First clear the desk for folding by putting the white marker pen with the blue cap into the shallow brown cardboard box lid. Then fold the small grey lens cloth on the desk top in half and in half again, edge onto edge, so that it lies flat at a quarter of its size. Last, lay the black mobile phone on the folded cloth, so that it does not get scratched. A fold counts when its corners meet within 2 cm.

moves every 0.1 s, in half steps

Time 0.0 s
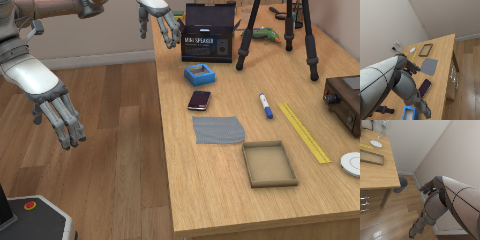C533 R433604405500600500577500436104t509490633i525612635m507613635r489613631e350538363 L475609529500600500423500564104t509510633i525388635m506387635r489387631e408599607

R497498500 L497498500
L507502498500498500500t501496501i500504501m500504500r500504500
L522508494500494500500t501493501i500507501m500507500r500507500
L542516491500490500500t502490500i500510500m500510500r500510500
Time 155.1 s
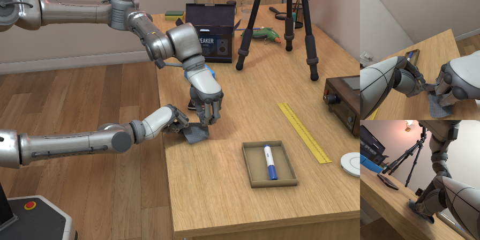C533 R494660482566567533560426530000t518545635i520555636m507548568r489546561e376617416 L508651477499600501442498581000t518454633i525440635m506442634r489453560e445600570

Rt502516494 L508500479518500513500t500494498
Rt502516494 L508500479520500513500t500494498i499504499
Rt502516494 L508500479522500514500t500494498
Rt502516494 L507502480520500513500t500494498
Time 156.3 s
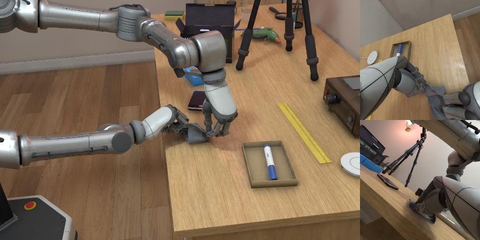C533 R494660482566567533560426530000t518545635i520555636m507548568r489546561e376617416 L512654469478592531446462575000t518454633i526442635m507443634r489453560e456599542

Rt502516494 Lt500492497
Rt502516494 Lt500492497
Rt502516494 Lt500492497
Rt502516494 Lt500492497
Rt502516494 Lt500492497
Rt502516494 Lt500492497
Rt502516494 Lt500492497
Rt502516494 Lt500492497
Rt502516494 Lt500492497
Rt502516494 Lt500492497
Rt502516494 Lt500492497
Rt502516494 Lt500492497
Rt502516494 Lt500492497
Rt502516494 Lt500492497
Rt502516494 Lt500492497
Rt502516494 Lt500492497
Rt502516494 Lt500492497
Rt502516494 Lt500492497
Rt502516494 Lt500492497
Rt502516494 Lt500492497
Rt502516494 Lt500492497
Rt502516494 Lt500492497
Rt502516494 Lt500492497
Rt502516494 Lt500492497
Rt502516494 Lt500492497
Rt502516494 Lt500492497
Rt502516494 Lt500492497
Rt502516494 Lt500492497
Rt502516494 Lt500492497
Rt502516494 Lt500492497
Rt502516494 Lt500492497
Rt502516494 Lt500492497
Rt502516494 Lt500492497
Rt502516494 Lt500492497
Rt502516494 Lt500492497
Rt502516494 Lt500492497
Rt502516494 Lt500492497
Rt502516494 Lt500492497
Rt502516494 Lt500492497
Rt502516494 Lt500492497
Rt502516494 Lt500492497
Rt502516494 Lt500492497
Rt502516494 Lt500492497
Rt502516494 Lt500492497
Rt502516494 Lt500492497
Rt502516494 Lt500492497
Rt502516494 Lt500492497
Rt502516494 Lt500492497
Rt502516494 Lt500492497
Rt502516494 Lt500492497
Rt502516494 Lt500492497
Rt502516494 Lt500492497
Rt502516494 Lt500492497
Rt502516494 Lt500492497
Rt502516494 Lt500492497
Rt502516494 Lt500492497
Rt502516494 Lt500492497
Rt502516494 Lt500492497
Rt502516494 Lt500492497
Rt502516494 Lt500492497
Rt502516494 Lt500492497
Rt502516494 Lt500492497
R497490498t502516494 Lt500492497
R498484493t502516494 Lt500492497
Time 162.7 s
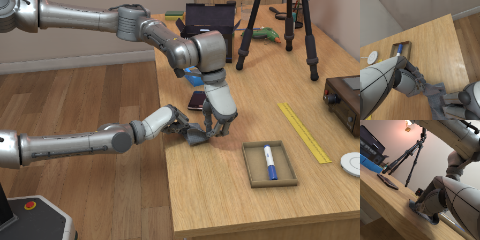C533 R495660482566567533560426530000t518545635i520555636m507548568r489546561e376617416 L512654469478593531446462575000t518454633i526441635m507443634r489453560e456599542

R500486483t502516494 Lt500492497
R505492474t502516494 Lt500492497
R507498470t502516494 Lt500492497
R506502475t501509497i499492497m500500501r500500501 Lt500492497
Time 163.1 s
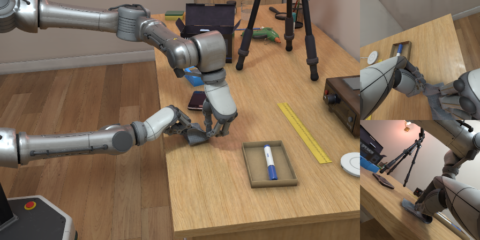C533 R496658478566567533560426530000t518545635i520555636m507548568r489546561e377614414 L512654469478593531446462575000t518454633i526441635m507443634r489453560e456599542

R503506482t501509497m500499503r500499502 Lt500492497
R498506493t501516494i501484493 Lt500492497
R497506498t502516494m500500501r501500500 Lt500492497
Rt502516494m500501498r500501499 Lt500492497
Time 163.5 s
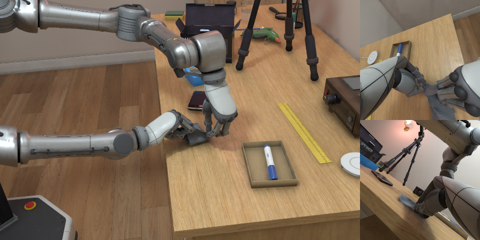C533 R497661475566567533560426530000t518545635i518555635m507548570r489545562e378613415 L512654469478593531446462575000t518454633i526441635m507443634r489453560e456599542

Rt502516494i503484494r500501498 Lt500492497
Rt502516494 Lt500492497
Rt502516495m500500499 Lt500492497
Rt502516495 L496494505497500498500t500492497
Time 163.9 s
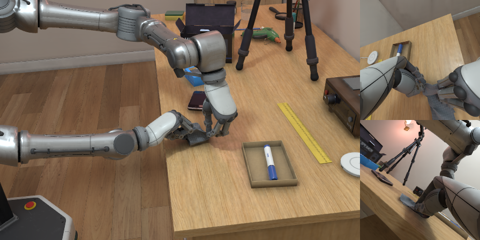C533 R497661475566567533560426530000t518545635i519555636m507549568r489546560e378613415 L512654469478593531446462575000t518454633i526441635m507443634r489453560e456599542

Rt502517494 L497492510490500493500t500492497
Rt502517494i502483493 L495488516484500491500t500492497
Rt502517494 L493486522480500487500t500492497
Rt502517494 L492486524481500486500t500492497
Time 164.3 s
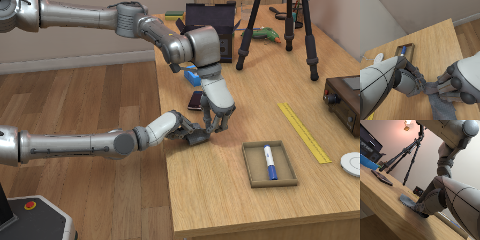C533 R497661475566567533560426530000t518545635i518555636m507549568r489546560e378613415 L512652472485597521444474579000t518454633i526441635m507443634r489453560e453599552

Rt502517494 L492490524482500487500t500492497
Rt502517494 L492494521483500490500t500492497e479496552
Rt502517494 L492496521483500490500t500492497
Rt502517494 L491496518484500491500t500492497
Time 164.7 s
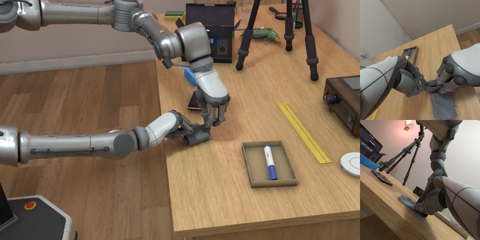C533 R497661475566567533560426530000t518545635i518555636m507549568r489546560e378613415 L511651476494599509442489581000t518454633i526441635m507443634r489453560e448598564

Rt502517494 L492496514489500492500t500492497
Rt502517494 L494496508494500495500t500492497
Rt502517494 Lt500492497
Rt502517494 L497498500t500492497
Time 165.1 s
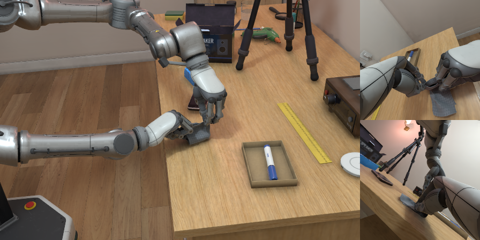C533 R497661475566567533560426530000t518545635i518556636m507549568r489546560e378613415 L510651478498600503442496581000t518454633i526441635m507443634r489453560e446598569

Rt502517494 Lt500492497
Rt502517494 Lt500492497
Rt502517494 L496496505497500498500t500492497
Rt502517494 L497492510492500494500t500492497
Rt502517494 L495492514490500493500t500492497
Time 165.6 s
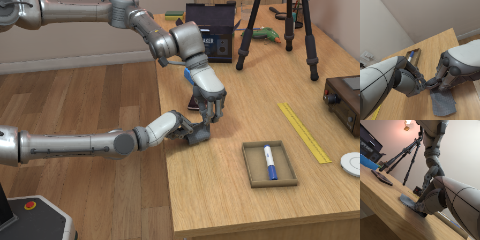C533 R497661475566567533560426530000t518545635i518556636m507549568r489546560e378613415 L510650479500600500442500582000t518454633i526441635m507443634r489453560e445598571

Rt502517494 L495492514492500494500t500492497
Rt502517494 L497494508495500496500t500492497
Rt502517494 Lt500492497
Rt502517494 L497498500t500492497
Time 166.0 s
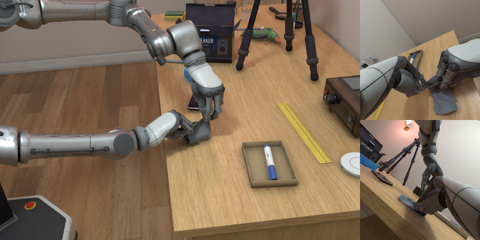C533 R497661475566567533560426530000t518545635i518556636m507549568r489546560e378613415 L510650480503600496442504581000t518454633i526441635m507443634r489453560e443597574

Rt502517494 Lt500492497
Rt502517494 Lt500492497
Rt502517494 L496498502498500499500t500492497
Rt502517494 L494498505495500496500t500492497
Rt502517494 L490498510490500493500t500492497
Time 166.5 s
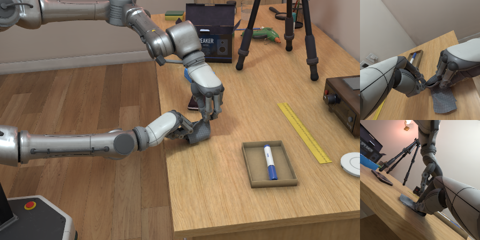C533 R497661475566567533560426530000t518545635i518556636m507549568r489546560e378613415 L510650481504600495442506581000t518454633i526441635m507443634r489453560e442597576

Rt502517494 L489500514487500490500t500492497
Rt502517494 L488502516486500489500t500492497
Rt502517494 L485504516486500489500t500492497
Rt502517494 L485504516484500491500t500492497
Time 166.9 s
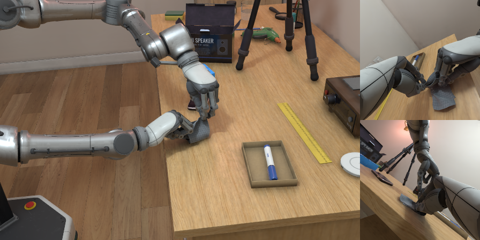C533 R497661475566567533560426530000t518545635i518556636m507549568r489546560e378613415 L508650484511598485443519580000t518454633i526441635m507443634r489453560e436598583

Rt502517494 L488504513486500492500t500492497
Rt502517494 L491502508490500493500t500492497
Rt502517494 L495500504t500492497
Rt502517494 Lt500492497
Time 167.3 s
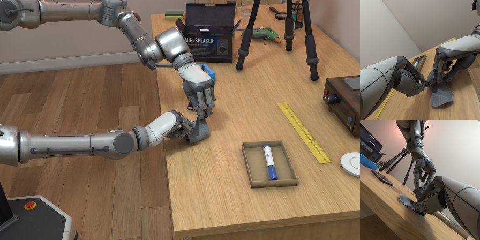C533 R497661475566567533560426530000t518545635i518556636m507549568r489546560e378613415 L507651485516596478444527578000t518454633i526441635m507443634r489453560e432601587

Rt502517494 Lt500492497
Rt502517494 Lt500492497
R494496498t502517494 Lt500492497
R491494498t502517494 Lt500492497
R488492496t502517494 Lt500492497
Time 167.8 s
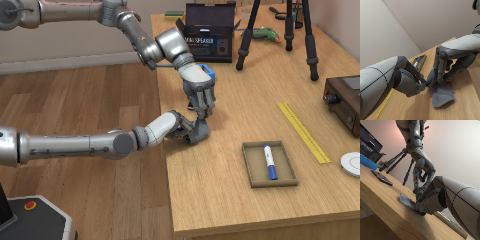C533 R497660475566567533560426530000t518545635i518556636m507549568r489546560e377613414 L507651485515596478444527578000t518454633i526441635m507443634r489453560e432601587

R487496498t502517494 Lt500492497
R488500496t502517494 Lt500492497
Rt502517494 Lt500492497
Rt502517494 Lt500492497
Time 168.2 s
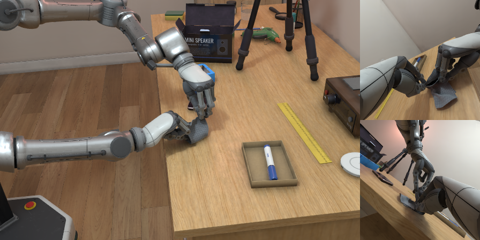C533 R495661474566567533560426530000t518545635i518556636m507549568r489546560e376615411 L507651485515596478444527578000t518454633i526441635m507443634r489453560e432601587

Rt502517494 Lt500492497
Rt502517494 Lt500492497
Rt502517494 L496498502t500492497
Rt502517494 L493500502497500498500t500492497
Rt502517494 L491504506492500494500t500492497
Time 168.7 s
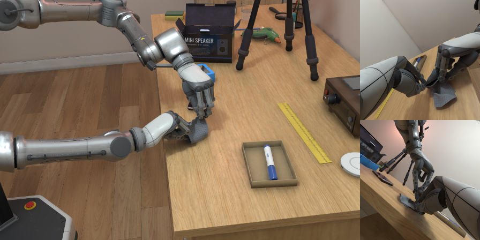C533 R495661474566567533560426530000t518545635i518556636m507549568r489546560e376615411 L506651486517596476444529578000t518454633i526441635m507443634r489453560e432601587

Rt502517494 L488508509489500492500t500492497
Rt502517494 L489508512487500490500t500492497
Rt502517494 L487508510487500490500t500492497
Rt502517494 L488508509487500490500t500492497
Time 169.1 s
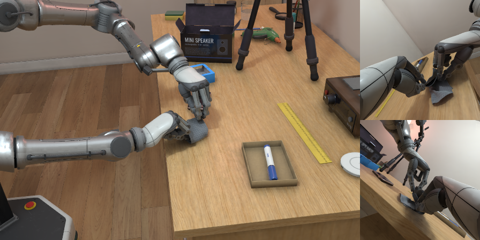C533 R495661474566567533560426530000t518545635i518556636m507549568r489546560e376615411 L505653488523592468447540575000t518454633i526441635m507443634r489453560e426608591

Rt502517494 L492506507489500492500t500492497
Rt502517494 L494504505492500494500t500492497
Rt502517494 Lt500492497
Rt502517494 Lt500492497
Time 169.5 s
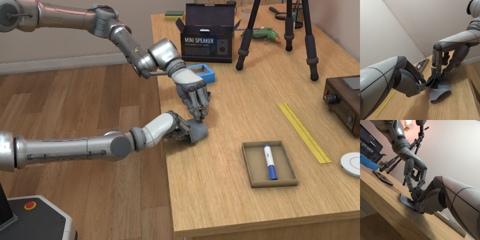C533 R495661474566567533560426530000t518545635i518556636m507549568r489546560e376615411 L504654488526589463448545573000t518454633i526441635m507443634r489453560e422613592

Rt502517494 Lt500492497
Rt502517494 Lt500492497
R494496501t502517494 Lt500492497
R488492496t502517494 Lt500492497
R478486489t502516494i503483494 Lt500492497
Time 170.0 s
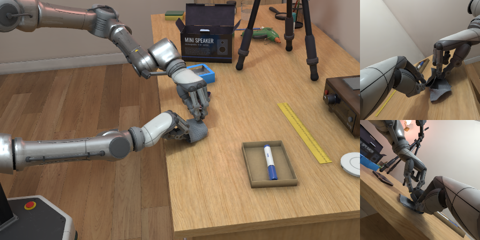C533 R494660473566567533560426530000t518545635i518556636m507549568r489546560e376616410 L504654489526589463448545573000t518454633i526441635m507443634r489453560e422613592

R468484486501500498500t501509496i502491496m500499503r500499503 Lt500492497
R463480490502500494500t499496498i499504499m500498508r500497507 Lt500492497
R466474505506498485500t498489499i497513500m500500509r500499508 Lt500492497
R474470515510498480500t498490499i498514500m500501508r500499506 Lt500492497
